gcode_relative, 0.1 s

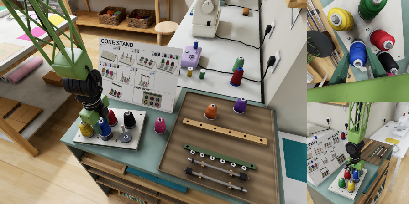R 717 143 86, 0 0 -100, 100 10 0, 46. Camera 435 -260 683, 60 34 -73, 44 -90 -6

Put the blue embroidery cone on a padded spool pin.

G91 G1 X0.1 Y-0.2 Z-2.6 A0.0 B0.0 C0.0 S37.2
